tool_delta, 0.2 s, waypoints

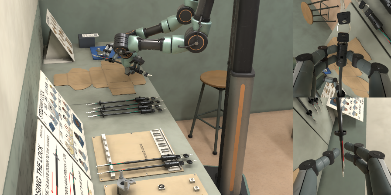R -200 617 1885, -53 20 -83, -6 -98 -20, 7, tips 0 -12 145, 12 12 146, -12 12 146. L -55 639 1768, 22 73 65, -50 65 -57, 15, tips 0 16 144, 12 -16 145, -12 -16 146. Base. Camera 804, 0 41 91, 100 -1 0

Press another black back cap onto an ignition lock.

R506500510500500500501t500499501i500501501m500499500 L500500500500500500485t500480491i500516494m500518492 B500500500
